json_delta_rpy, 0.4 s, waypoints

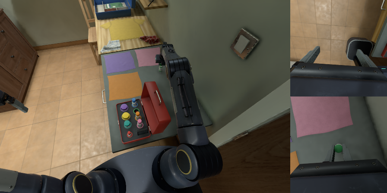R 768 -349 859, 44 -10 -89, -22 -98 0, 21. L 419 459 1073, 0 0 -100, 0 -100 0, 110. Base. Head -15 55. Camera 43 -18 1533, 55 -15 -82, -26 -97 0

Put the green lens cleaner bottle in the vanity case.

{"right": {"position": {"x": -13.1, "y": 14.1, "z": 56.6}, "rotation": {"roll": 0.0, "pitch": 0.0, "yaw": -1.4}, "grip": 0.00}, "left": {"position": {"x": -0.2, "y": 0.1, "z": 0.1}, "rotation": {"roll": 0.0, "pitch": -0.1, "yaw": 0.0}}, "base": {"forward": 0.2, "left": 0.0, "turn_left": 0.0}}
